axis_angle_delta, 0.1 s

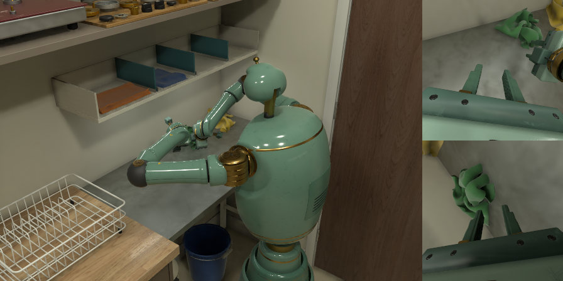R 559 -136 932, 59 -39 -71, -59 39 -71, 36. L 530 57 1009, 58 -46 -67, -62 -79 0, 40. Base. Camera -601 1238 1919, 54 -69 -48, -79 -61 -1

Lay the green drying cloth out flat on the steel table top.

right position: 0.0 0.2 -0.2; rotation: 0.71 0.33 -0.62 0.5
left position: 0.0 0.1 0.0; rotation: 0.11 0.91 -0.40 0.2
base: 0.0 0.0 0.0
